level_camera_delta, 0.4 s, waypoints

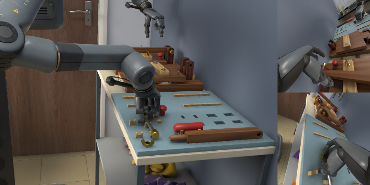R 45 432 931, 5 100 -1, 34 -1 94, 8, tips 17 29 107, 25 62 109, 6 44 75, -13 40 67. L 97 267 1583, 15 98 -14, -72 21 66, 56, tips 17 3 124, 28 -95 125, 6 -44 75, -13 -41 66. Base. Camera 1246, 2 34 94, 100 -6 0

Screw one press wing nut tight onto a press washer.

R500502500500500500501t500497500i499494500m500500500r500500501 L501501500500500500501t501499500i500499500m500500500r500500500 B500500500
